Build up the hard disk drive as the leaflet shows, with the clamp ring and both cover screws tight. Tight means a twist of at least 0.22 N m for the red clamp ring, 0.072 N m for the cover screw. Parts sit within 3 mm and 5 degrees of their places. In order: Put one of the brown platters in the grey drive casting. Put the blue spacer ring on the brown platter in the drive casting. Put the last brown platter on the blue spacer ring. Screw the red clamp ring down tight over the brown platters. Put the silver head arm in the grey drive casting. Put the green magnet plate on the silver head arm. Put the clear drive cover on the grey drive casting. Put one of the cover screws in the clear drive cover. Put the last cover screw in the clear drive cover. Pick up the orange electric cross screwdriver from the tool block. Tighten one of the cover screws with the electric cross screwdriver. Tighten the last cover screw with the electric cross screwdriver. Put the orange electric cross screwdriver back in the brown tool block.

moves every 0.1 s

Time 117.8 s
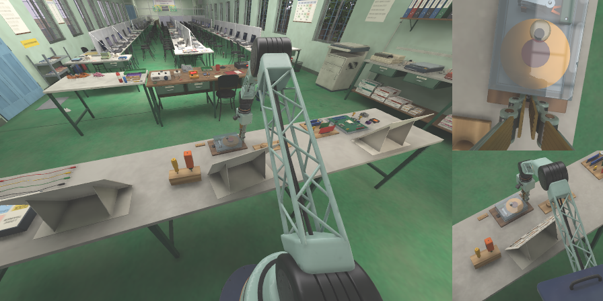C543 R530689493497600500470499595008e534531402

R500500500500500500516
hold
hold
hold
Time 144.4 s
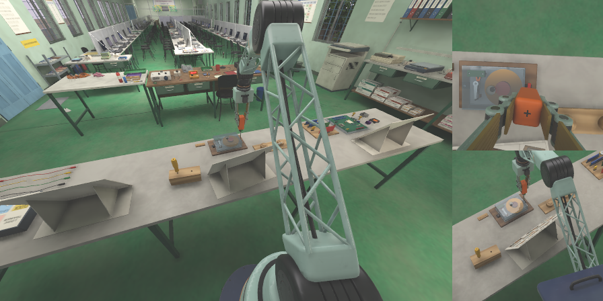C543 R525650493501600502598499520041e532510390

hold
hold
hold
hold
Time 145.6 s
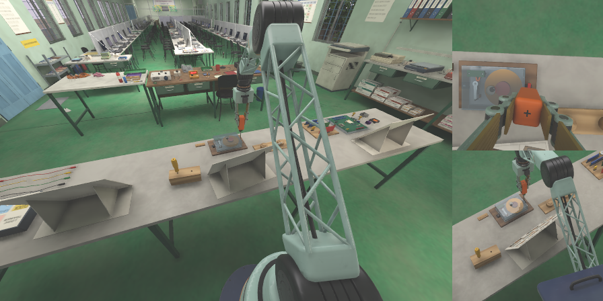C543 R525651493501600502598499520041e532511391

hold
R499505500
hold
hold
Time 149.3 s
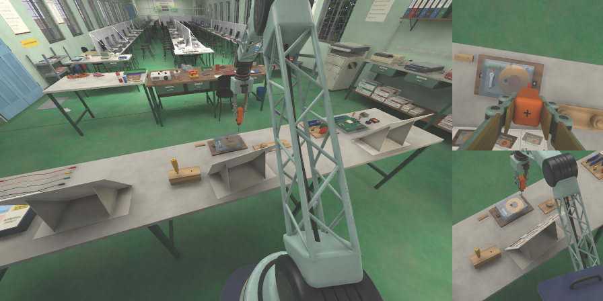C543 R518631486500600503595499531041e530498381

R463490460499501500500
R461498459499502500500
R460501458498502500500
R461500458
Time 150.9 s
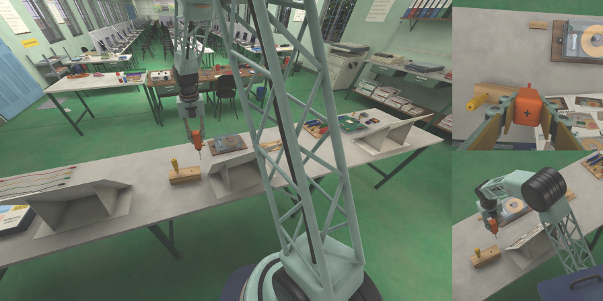C543 R452632417501600504598499521041e496470340

R463502461
R468505467499501501500
R476509475
R487511487498501502500
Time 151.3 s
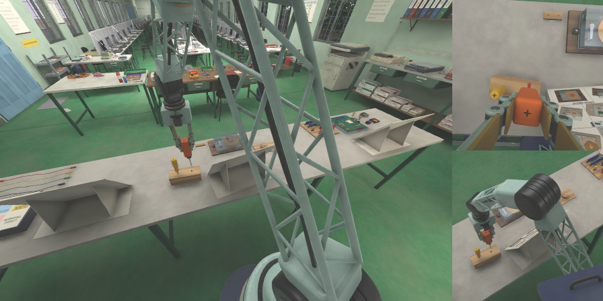C543 R440635404501600504598498520041e488469334

R495512496
hold
R500502500
hold
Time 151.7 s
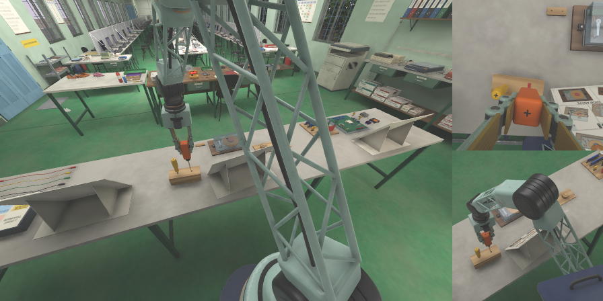C543 R439638404500600502598500520041e487471336

hold
R502501500
R503503499
R502506499
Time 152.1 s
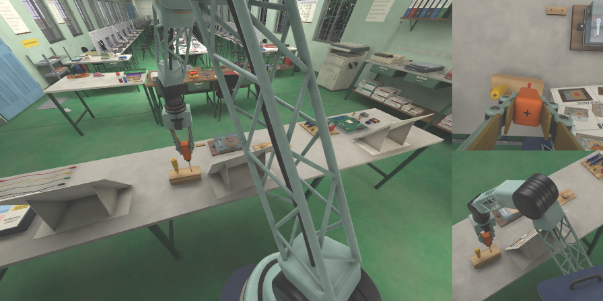C543 R440639404500600502598500520041e487471336

R501507500
R500510501
R500513500
R500519500
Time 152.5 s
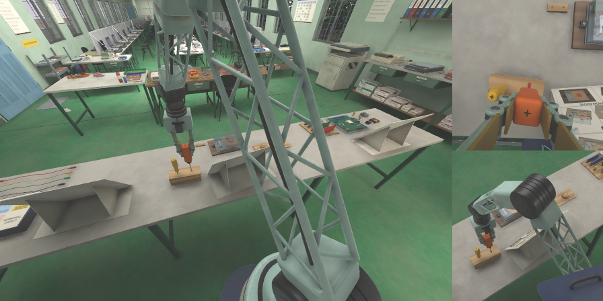C543 R440644404500600502598500520041e486473338

R500524499501500500500
R500523499
R499521500
R500514500
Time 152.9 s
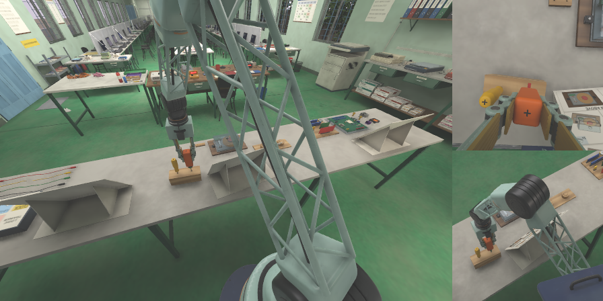C543 R440654403500600503598499520041e482477343

R500509501
hold
hold
hold
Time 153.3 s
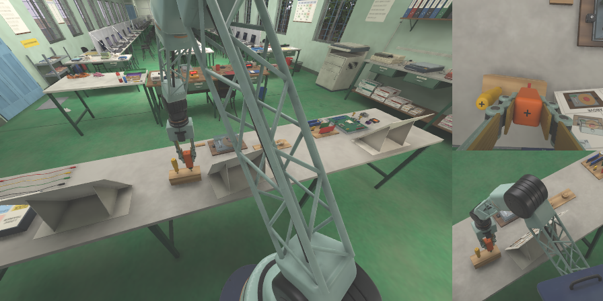C543 R440656404500600502598499520041e481479344

hold
R499500500500500500519
hold
R500499500
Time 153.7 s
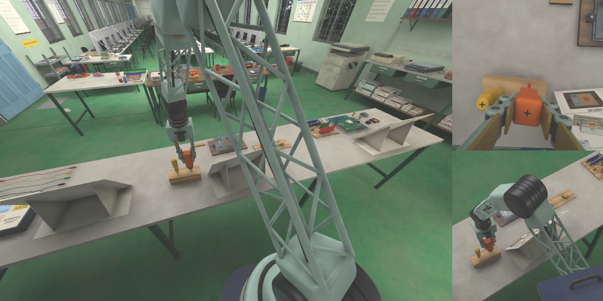C543 R440656404500600502598499520045e481479344

hold
hold
hold
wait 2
R500499500
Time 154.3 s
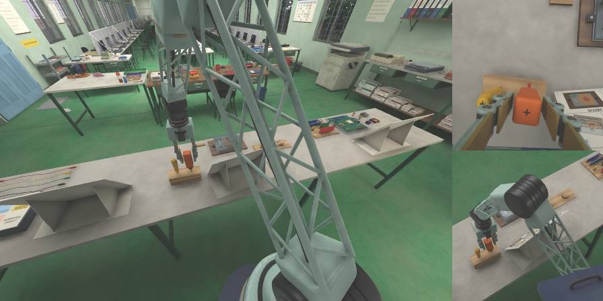C543 R440655404500600502598500520061e482479344

R500493500
R501484500
R500471500
R499461500
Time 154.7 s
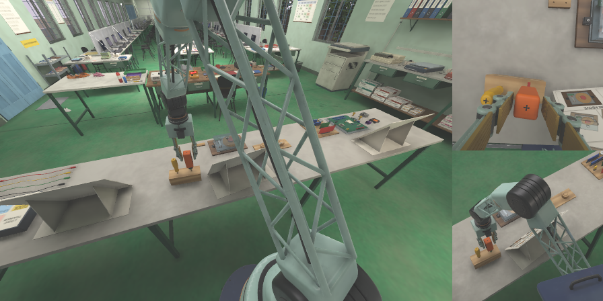C543 R441649404500600503598500520061e484475341

R499456500
R500456500
R500461500
R500468500
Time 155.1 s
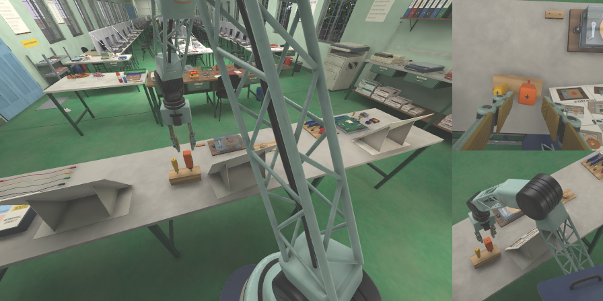C543 R440631404499600503598500520061e490467332

R500478500
R500486500
R500493500
hold
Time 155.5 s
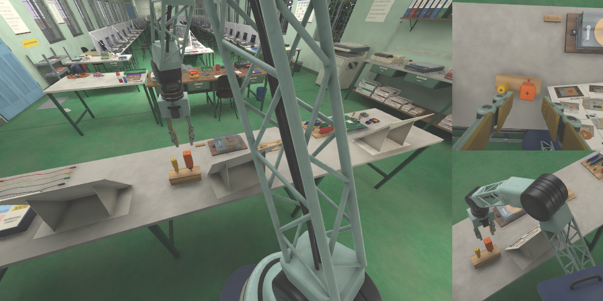C543 R440624404500600503598500520061e492465329

hold
hold
R500500500
hold
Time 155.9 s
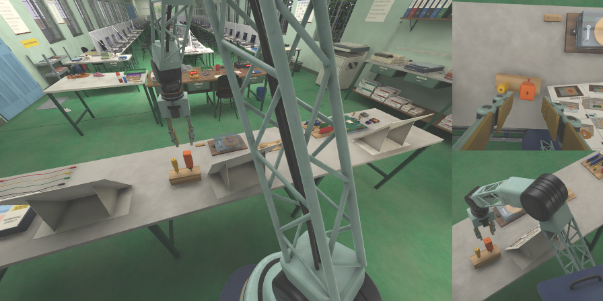C543 R440624404500600502598500520061e492465329

hold
hold
hold
hold
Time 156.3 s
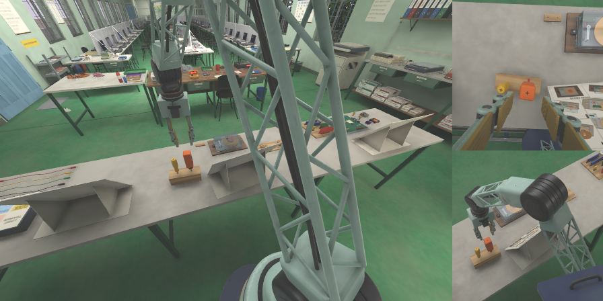C543 R440624404500600502598500520061e492465329

done
